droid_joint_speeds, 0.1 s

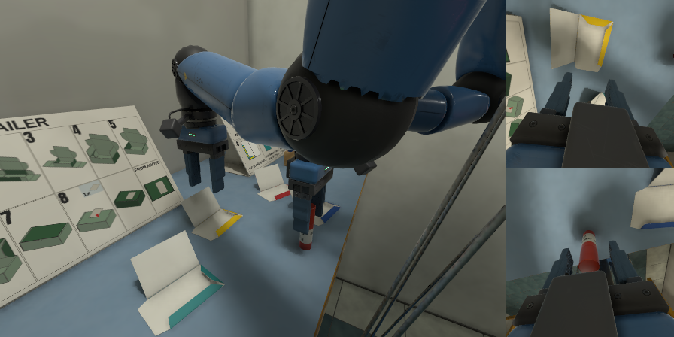R joints -46 -12 110 0 -98 46, 274 -15 70, 0 0 -100, 0 -100 0, 60. L joints -21 12 92 0 -104 -63, 479 59 122, 0 0 -100, -100 -9 0, 54. Torso joints 746. Base. Camera 131 363 321, 55 -75 -35, -81 -59 -2

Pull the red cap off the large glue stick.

[0.00, -0.03, 0.02, 0.00, 0.00, 0.00, 0.79, 0.00, 0.00, 0.01, 0.00, 0.00, 0.00, 0.42, 0.000, 0.000, 0.000, 0.00]
